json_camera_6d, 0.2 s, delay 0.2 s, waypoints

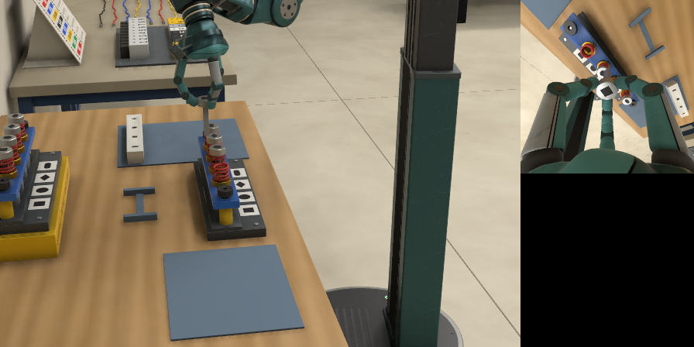R -111 -151 1697, 1 91 41, -52 -34 78, 28, tips 0 -23 152, 19 11 153, -19 11 152. Base. Camera 1627, -1 -92 -40
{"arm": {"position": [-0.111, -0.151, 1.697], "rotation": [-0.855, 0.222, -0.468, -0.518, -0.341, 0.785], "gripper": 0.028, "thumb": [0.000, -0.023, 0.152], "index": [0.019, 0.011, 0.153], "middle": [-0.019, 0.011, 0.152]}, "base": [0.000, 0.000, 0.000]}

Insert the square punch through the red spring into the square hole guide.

{"arm": {"position": [-0.085, -0.121, 1.662], "rotation": [-0.786, 0.255, -0.563, -0.618, -0.302, 0.726], "gripper": 0.014, "thumb": [0.000, -0.013, 0.148], "index": [0.005, 0.004, 0.146], "middle": [-0.006, 0.003, 0.146]}, "base": [0.000, 0.000, 0.000]}
